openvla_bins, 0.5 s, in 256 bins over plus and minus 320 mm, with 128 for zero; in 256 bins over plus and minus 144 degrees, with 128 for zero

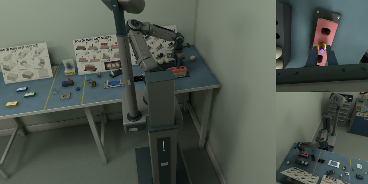R 311 -211 1693, 9 77 64, 41 55 -72, 21. Base. Camera 1032, -10 -77 -63

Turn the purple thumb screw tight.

128 129 128 124 92 98 48 128 128 128
